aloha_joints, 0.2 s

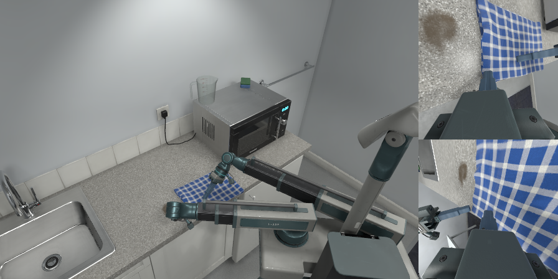R joints -63 156 157 41 -79 14, 257 576 954, -49 46 -74, 52 -53 -67, 0. L joints 93 54 55 36 -102 -44, 161 636 942, 58 -19 -79, 53 -65 54, 0. Torso joints 642. Camera -704 448 2107, 78 9 -62, 12 -99 0
[1.625, 0.054, 0.055, 0.626, -1.789, -0.773, 0.00, -1.100, 0.156, 0.157, 0.716, -1.383, 0.246, 0.00, 0.642]

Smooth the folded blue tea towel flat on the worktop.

[1.623, 0.052, 0.053, 0.609, -1.782, -0.775, 0.00, -1.101, 0.156, 0.157, 0.715, -1.383, 0.247, 0.00, 0.642]
